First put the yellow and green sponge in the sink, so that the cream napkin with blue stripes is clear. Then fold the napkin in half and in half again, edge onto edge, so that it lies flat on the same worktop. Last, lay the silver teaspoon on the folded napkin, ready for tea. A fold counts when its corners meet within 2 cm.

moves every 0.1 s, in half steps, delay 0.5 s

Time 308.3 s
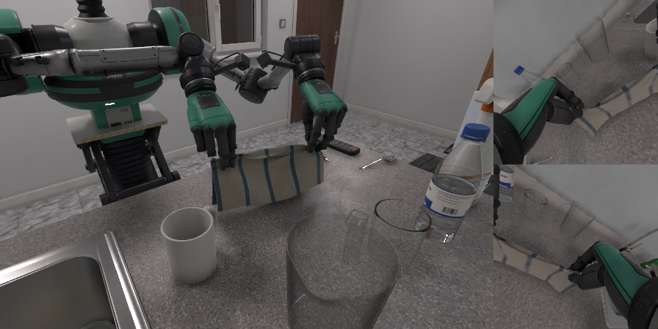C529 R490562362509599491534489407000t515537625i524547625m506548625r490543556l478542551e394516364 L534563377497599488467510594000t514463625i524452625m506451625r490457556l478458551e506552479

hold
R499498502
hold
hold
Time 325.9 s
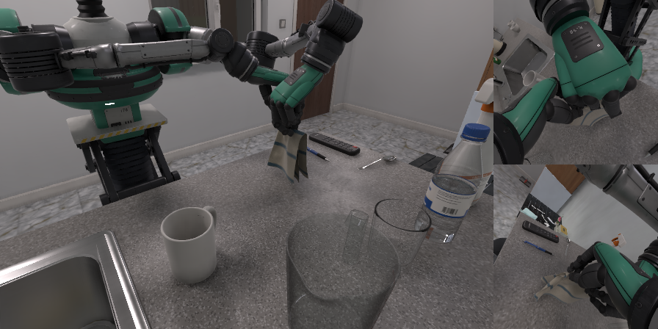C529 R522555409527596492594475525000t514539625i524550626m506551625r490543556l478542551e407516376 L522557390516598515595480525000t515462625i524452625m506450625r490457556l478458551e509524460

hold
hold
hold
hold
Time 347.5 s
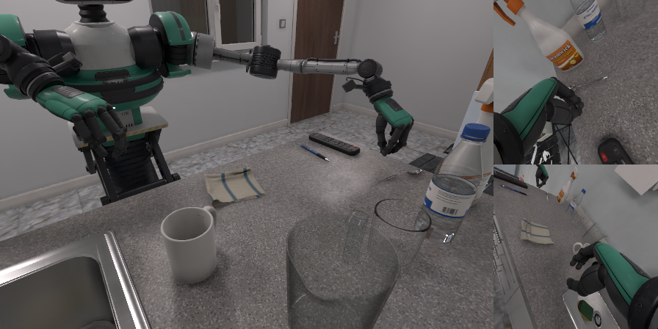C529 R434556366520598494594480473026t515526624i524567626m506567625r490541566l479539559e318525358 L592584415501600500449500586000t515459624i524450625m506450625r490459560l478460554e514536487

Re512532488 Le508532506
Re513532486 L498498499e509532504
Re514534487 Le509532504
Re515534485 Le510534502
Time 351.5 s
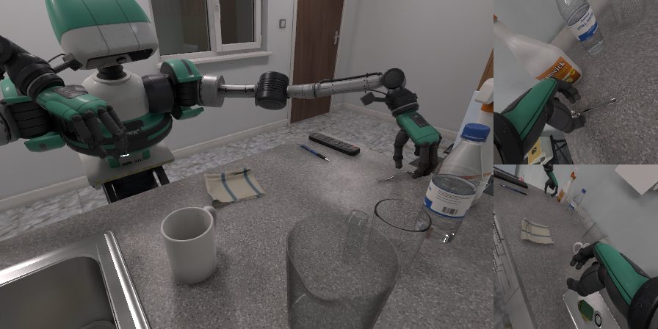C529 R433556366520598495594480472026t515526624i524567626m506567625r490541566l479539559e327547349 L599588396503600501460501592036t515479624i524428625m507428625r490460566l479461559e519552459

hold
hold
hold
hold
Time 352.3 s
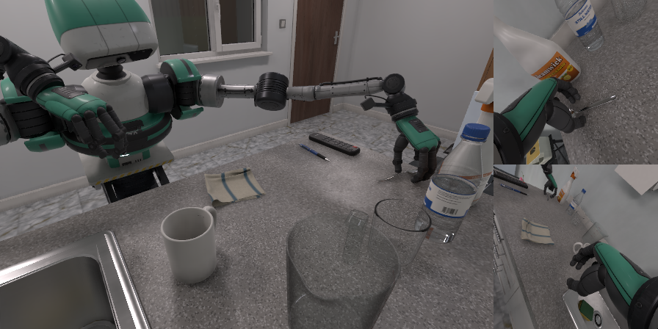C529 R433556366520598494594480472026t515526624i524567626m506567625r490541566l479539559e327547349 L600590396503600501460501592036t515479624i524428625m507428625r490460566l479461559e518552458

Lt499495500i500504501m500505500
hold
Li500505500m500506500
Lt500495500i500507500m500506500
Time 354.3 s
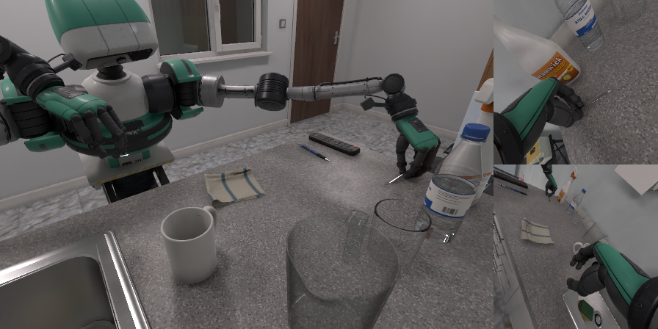C529 R433556366520598494594480472026t515526624i524567626m506567625r490541566l479539559e327547349 L600590396503600501460501592001t515465624i523448625m506449624r490460564l479461558e518553458

Ll500500498
L497492501r500499497l500499498
L495480502l500499498
L493470501
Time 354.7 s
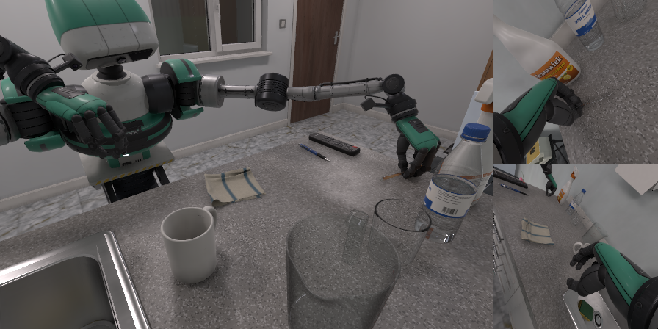C529 R433556366520598494594480472026t515526624i524567626m506567625r490541566l479539559e327547349 L600591396503600501460501592000t515460623i523450625m506450624r491460561l479460555e518553458

L491464501t500497499r499499499l500499499
L493472501t500499500i500501500m500501500r499498500
Lr499499502l500500502
Lt500499500i500501500
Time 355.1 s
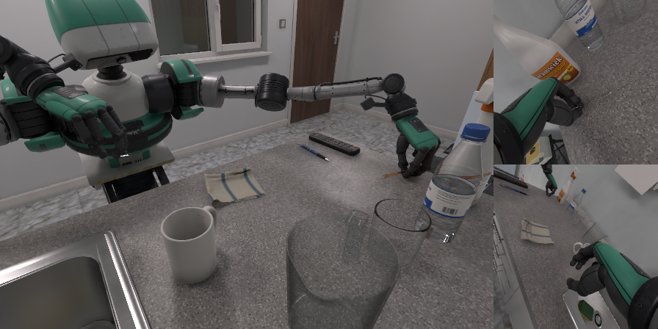C529 R434556366520598495594480472026t515526624i524567626m506567625r490541566l479539559e327547349 L599589396503600501460500592000t515460623i523451625m506451624r491459557l479459552e519553460

Lr500501502l501501502
L499498502r500501502
Lm500501500l501501501
hold
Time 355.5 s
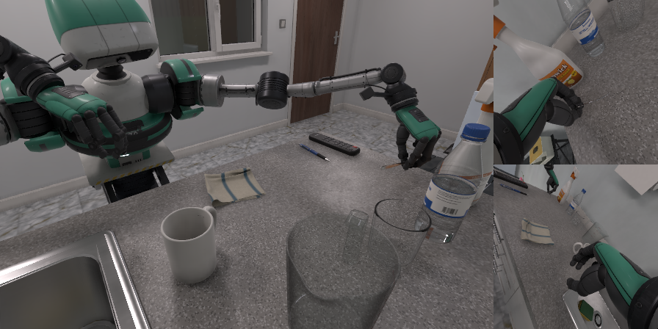C529 R433556366520598494594480472026t515526624i524567626m506567625r490541566l479539559e327547349 L598584396503600501460501592000t515461623i524450625m506451624r490458557l478458552e519552461

L489492500500502500500
L470480500500504500500
L452472501500504500500
L443470502502504501500
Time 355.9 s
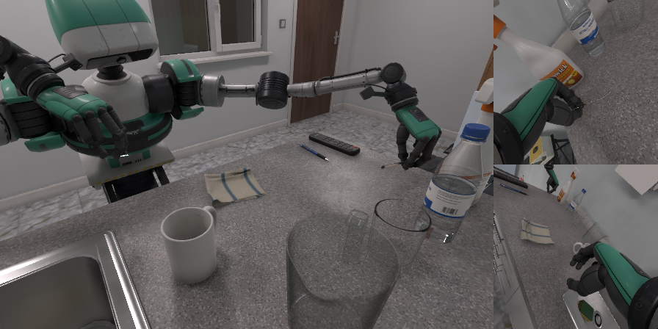C529 R434556366520598495594480472026t515526624i524567626m506567625r490541566l479539559e327547349 L598584397503600501460501592000t515461624i524450625m506451624r490459560l479460554e519552461

L434474498501506503500t500497499i499502499
L422478495499508502500t501496499m500502499r500499499
L412484493499510502500t501495499i499502499l500499499
L405492493501512503500t501494499i499503499r500499498
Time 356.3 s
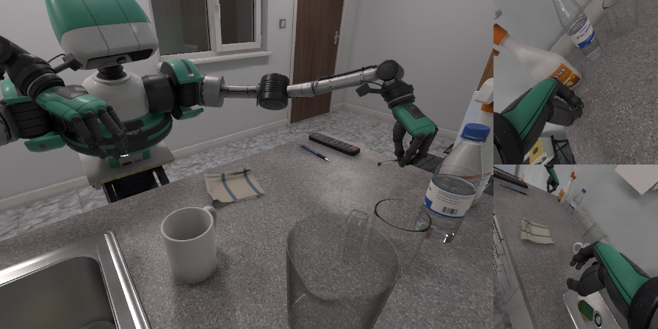C529 R434556366520598495594480472026t515526624i524567626m506567625r490541566l479539559e327547349 L593581397503600500462501592000t515461624i524451625m506451625r490459560l479460554e521556469

L402496491501512503500t501494498m499503499r500499498l500499498e498502545
L401498489501512503500r500499497
L401496489501512503500t501494498i499504499l500499498
L403496489500512504500
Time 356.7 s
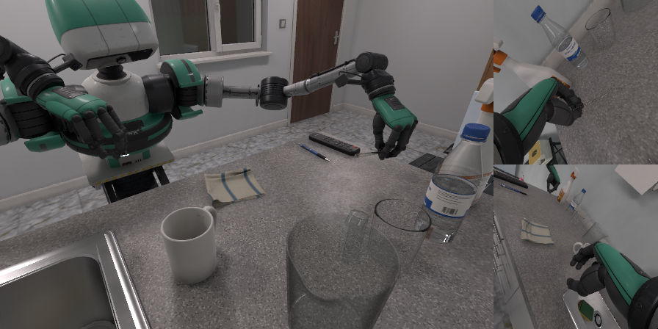C529 R434556366520598495594480472026t515526624i524567626m506567625r490541566l479539559e327547349 L575576396503600500467501595000t515460624i523451625m506451625r490458559l478459554e521560480

L402498491498512504500
L402498491499512502500
L401498489501512503500t501493498
L401498487501512503500
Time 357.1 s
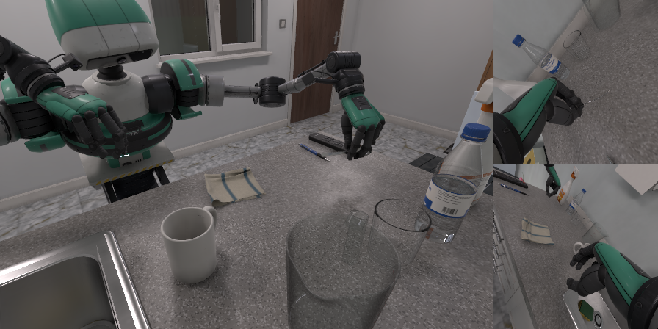C529 R433556366520598495594480472026t515526624i524567626m506567625r490541566l479539559e327547349 L557576394503600501474500597000t515460623i523451625m506452625r490457557l478458552e520560489

L403500487501512503500m500503499
L407500489501512503500
L410502488501510503500
L416504488499506502500i499504498
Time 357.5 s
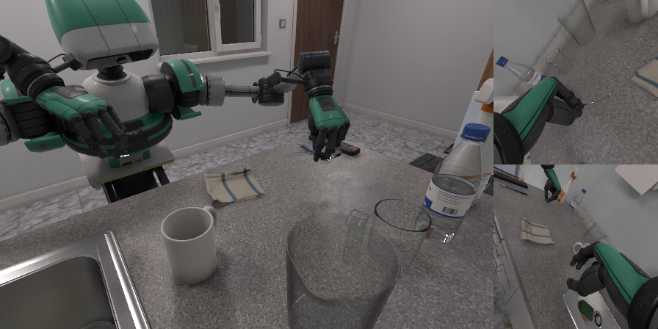C529 R434556366520598495594480472026t515526624i524567626m506567625r490541566l479539559e327547349 L536575392502600500483500598000t515460624i523451625m506452625r490457556l478458551e520561492

L420506488499506502500e502500486
L421506486
L425506488500504500500t501494498i499503499
L433506489502504501500t500497499i500502500m500502499r500500501l501501501
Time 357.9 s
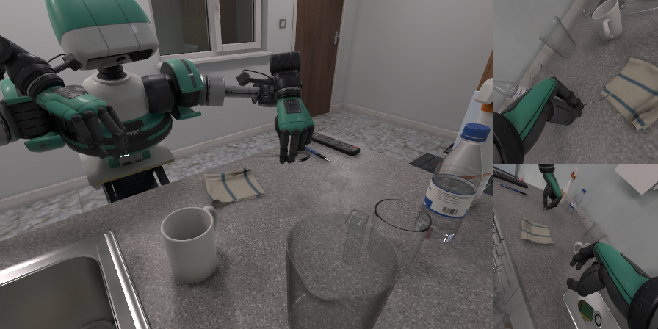C529 R433556366520598495594480472026t515526624i524567626m506567625r490541566l479539559e327547349 L516575390501600501491500600000t515460624i523451625m506452625r490457556l478458551e520562491

L452504491501504503500m500501499r500501502l501501502
L476502496r500501502l501501502
Lr500501502l500501502
hold
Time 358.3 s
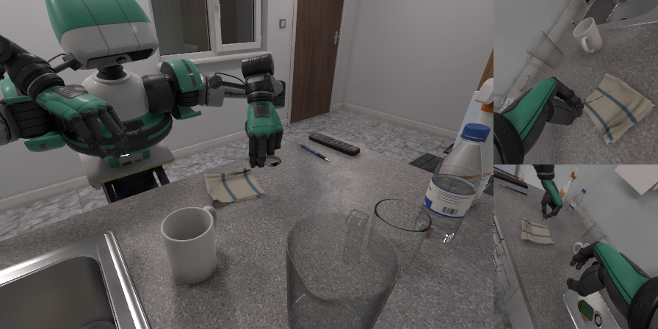C529 R433556366520598494594480472026t515526624i524567626m506567625r490541566l479539559e327547349 L499577387500600500494500600000t515460624i523451625m506452625r490457556l478458551e520562486

Lr500500501
Lr500500501
Ll501500501
L500510500
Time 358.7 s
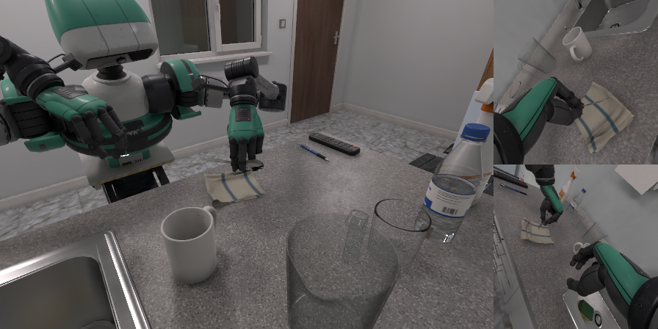C529 R433556366520598495594480472026t515526624i524567626m506567625r490541566l479539559e327547349 L493577386499600501495499600000t515461624i524452625m506452625r490458559l479459553e521563483

L501528498
L501538498
L501534498499500497500
L500530500
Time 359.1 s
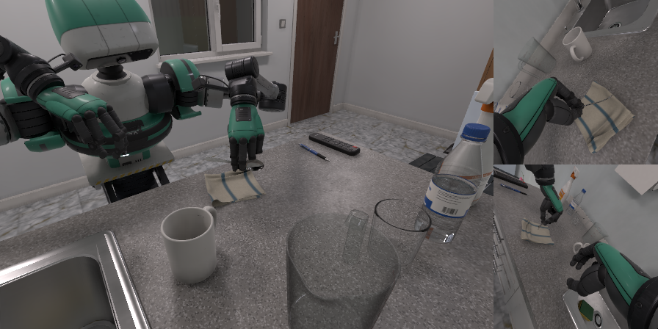C529 R433556366520598495594480472026t515526624i524567626m506567625r490541566l479539559e327547349 L493577386499600500496499600000t515461624i524452625m506452625r490459560l478460554e521563483

L500528500
L500522500
hold
hold
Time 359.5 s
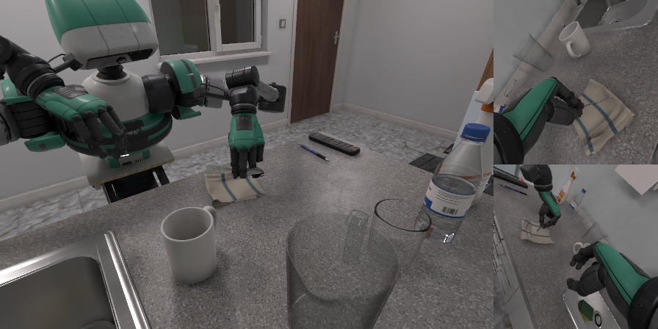C529 R434556366520598495594480472026t515526624i524567626m506567625r490541566l479539559e327547349 L493584386500600500496500600000t515461624i524452625m506452625r490459560l479460555e520565485

hold
hold
L499498502501500503500t501498500i499498500m500499500r500500502l500500501
L499494502t501500500i500496500m500497500l500501502
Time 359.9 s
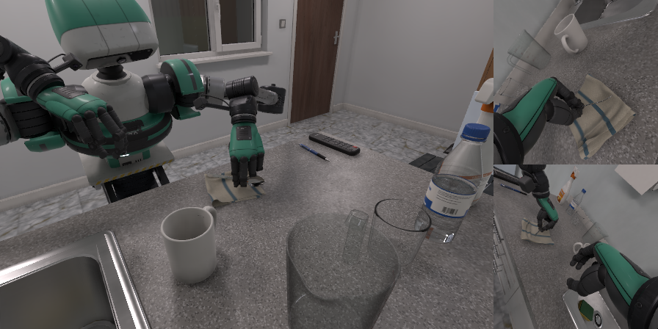C529 R434556366520598495594480472026t515526624i524567626m506567625r490541566l479539559e327547349 L493588386500600500496500600000t515461624i524452625m506452625r490459560l479460555e520566487

L499474502t500504500i500494500m500494500r500500502l500501503
L499450502i501493500r500500502
L503424508t500506500i501491501m500494500r500500502l500500502
L512412518500498500500t500509500i500489500m500491500r500500502l500500502e505468493
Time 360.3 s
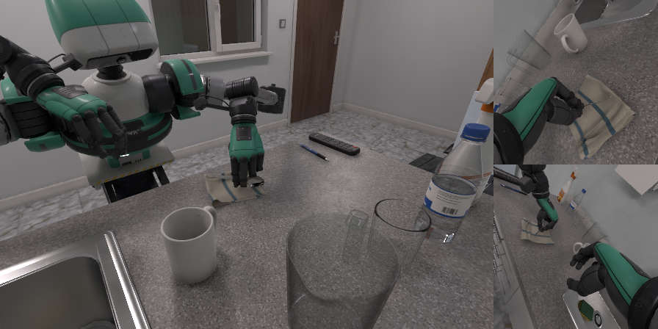C529 R433556366520598495594480472026t515526624i524567626m506567625r490541566l479539559e327547349 L493588386500600500496500600000t515461624i523452625m506451625r490459561l479460555e520566487

L524416536500492500500t500513500i500487500m500487500
L536428554500484500500t500516500i500486499m500484500r500501501
L544442566500480500500t500518500i500483500m500483500r500501501
L548448570500478500500t500518500i500482500m500483500
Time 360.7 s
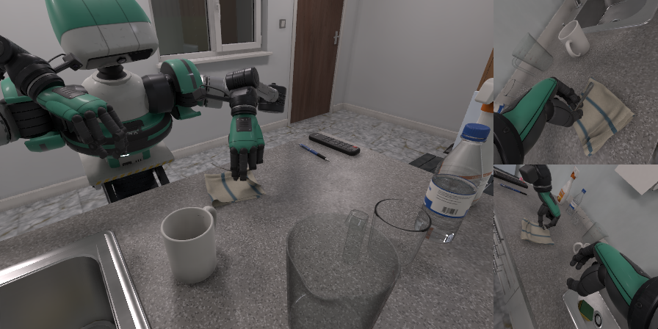C529 R433556366520598495594480472026t515526624i524567626m506567625r490541566l479539559e327547349 L493579386499600500495499600005t515465624i524445625m506445625r490459564l479461558e520564484

L550450573502478501500t500518500i500482500m500483500
L547450570502478501500t500517500i500483500m500483500
L540458560500482500500t501516499i500483500m500483500
L532468548500486500500t501512498i500485499m500484500
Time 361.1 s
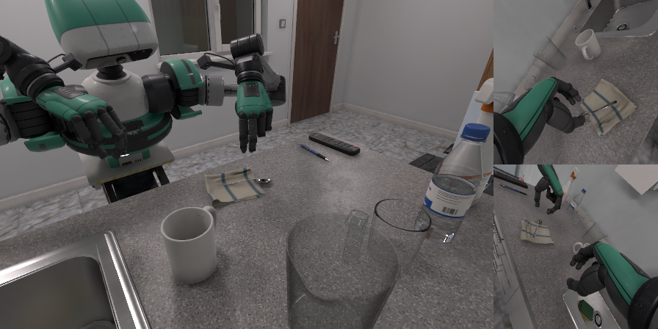C529 R433556366520598495594480472026t515526624i524567626m506567625r490541566l479539559e327547349 L501563396499600500486500599041t515483624i524427625m506426625r490459565l478461560e520557491

L519482527i500492499
Li500497499
Lt500501500
hold
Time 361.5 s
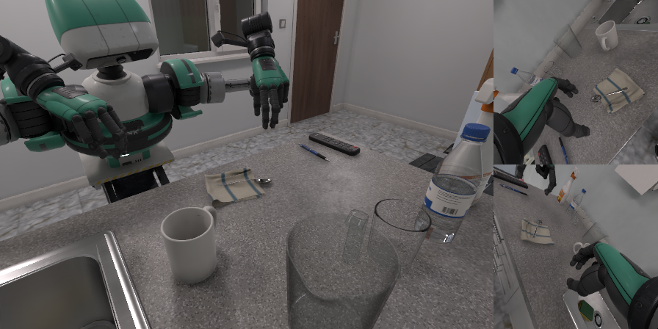C529 R433556366520598495594480472026t515526624i524567626m506567625r490541566l479539559e327547349 L511553412499600500470500595093t515508624i524400626m506401625r490460566l478461560e517553503

L500498500
hold
hold
hold
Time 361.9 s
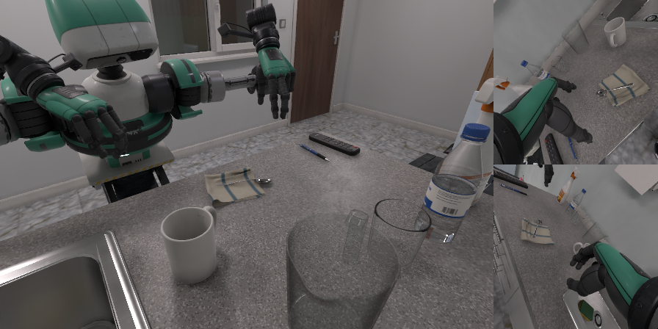C529 R433556366520598495594480472026t515526624i524567626m506567625r490541566l479539559e327547349 L513551414499600500468500595096t515513623i524396625m506394625r490460566l478461560e516552506

hold
hold
hold
hold
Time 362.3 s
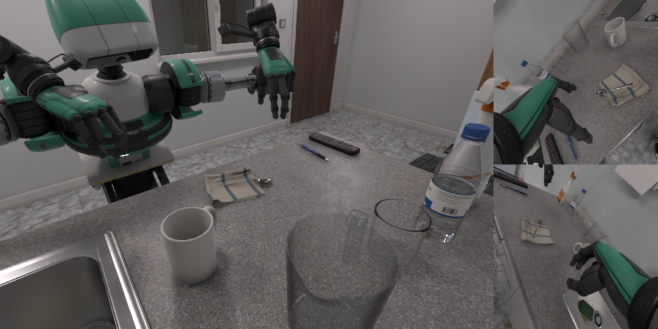C529 R433556366520598494594480472026t515526624i524567626m506567625r490541566l479539559e327547349 L513551414499600500468500595096t515512623i524397625m506394625r490460566l478461560e516552506

hold
hold
hold
hold
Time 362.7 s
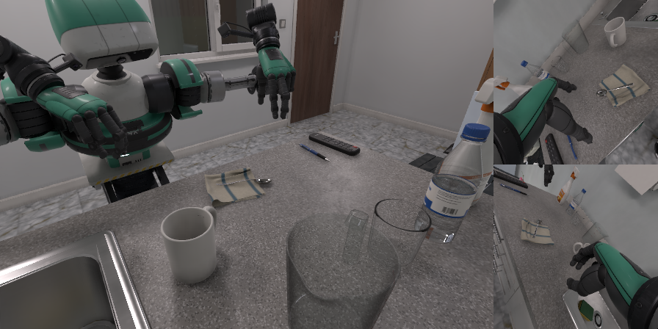C529 R434556366520598495594480472026t515526624i524567626m506567625r490541566l479539559e327547349 L513551414499600500468500595096t515512623i524397625m506394625r490460566l478461560e516552506

hold
hold
hold
hold
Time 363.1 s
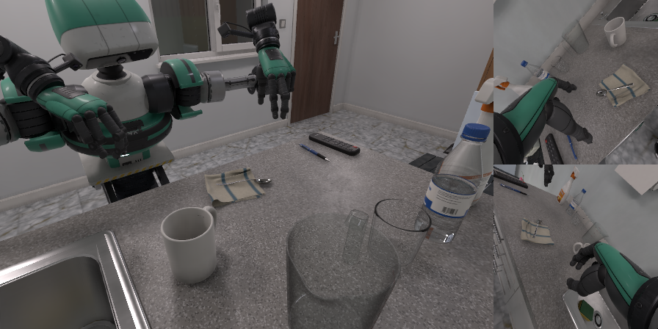C529 R434556366520598495594480472026t515526624i524567626m506567625r490541566l479539559e327547349 L513551414499600500468500595096t515512623i524397625m506394625r490460566l478461560e516552506

hold
hold
hold
hold
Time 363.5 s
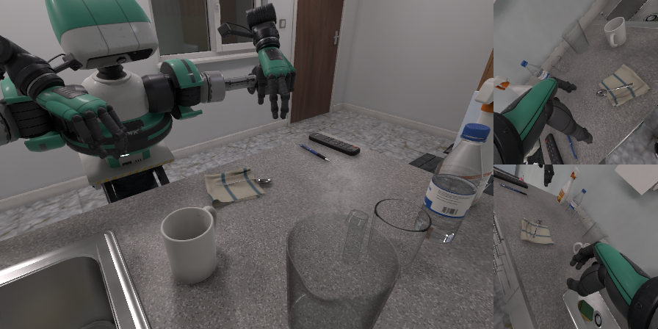C529 R434556366520598495594480472026t515526624i524567626m506567625r490541566l479539559e327547349 L513551414499600500468500595096t515512623i524397625m506394625r490460566l478461560e516552506

hold
hold
hold
hold
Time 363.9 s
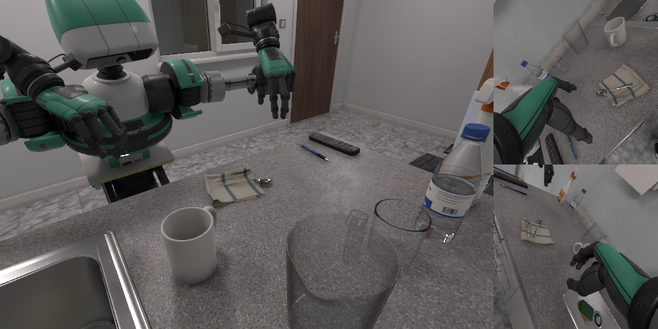C529 R433556366520598495594480472026t515526624i524567626m506567625r490541566l479539559e327547349 L513551414499600500468500595096t515512623i524397625m506394625r490460566l478461560e516552506

hold
hold
hold
hold
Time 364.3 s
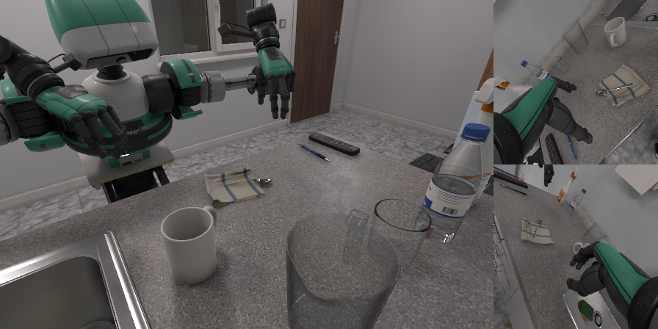C529 R433556366520598495594480472026t515526624i524567626m506567625r490541566l479539559e327547349 L513551414499600500468500595096t515512623i524397625m506394625r490460566l478461560e516552506

hold
hold
hold
hold
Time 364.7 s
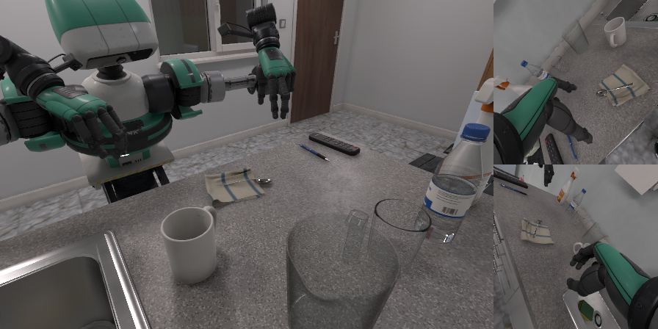C529 R433556366520598495594480472026t515526624i524567626m506567625r490541566l479539559e327547349 L513551414499600500468500595096t515512623i524397625m506394625r490460566l478461560e516552506

hold
hold
hold
hold
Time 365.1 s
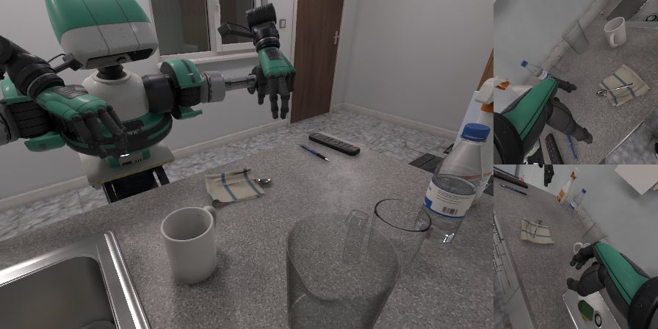C529 R433556366520598495594480472026t515526624i524567626m506567625r490541566l479539559e327547349 L513551414499600500468500595096t515512623i524397625m506394625r490460566l478461560e516552506

hold
hold
hold
hold
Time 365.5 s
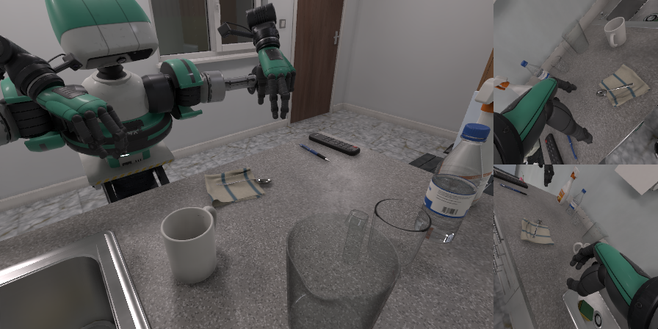C529 R433556366520598495594480472026t515526624i524567626m506567625r490541566l479539559e327547349 L513551414499600500468500595096t515512623i524397625m506394625r490460566l478461560e516552506

hold
hold
hold
hold
